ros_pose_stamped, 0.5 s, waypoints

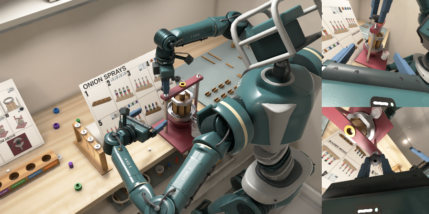R 366 180 266, 3 0 -100, -86 51 -3, 29. L 327 282 203, 25 -95 -21, -97 -25 0, 109. Base. Camera -398 806 1057, 58 -46 -67, -64 -77 -3
right_pose: {position: {x: 0.3661, y: 0.1798, z: 0.2663}, orientation: {x: -0.494, y: 0.869, z: -0.007, w: 0.014}}
right_gripper: {position: 0.0288}
left_pose: {position: {x: 0.3272, y: 0.2822, z: 0.2030}, orientation: {x: 0.614, y: -0.475, z: 0.498, w: 0.386}}
left_gripper: {position: 0.1085}
base: {forward: 0.0000, left: 0.0000, turn_left: 0.000}

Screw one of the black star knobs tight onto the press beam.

right_pose: {position: {x: 0.3659, y: 0.1788, z: 0.2605}, orientation: {x: -0.494, y: 0.869, z: -0.007, w: 0.014}}
right_gripper: {position: 0.0242}
left_pose: {position: {x: 0.3271, y: 0.2825, z: 0.2030}, orientation: {x: 0.614, y: -0.475, z: 0.498, w: 0.386}}
base: {forward: 0.0000, left: -0.0001, turn_left: 0.000}
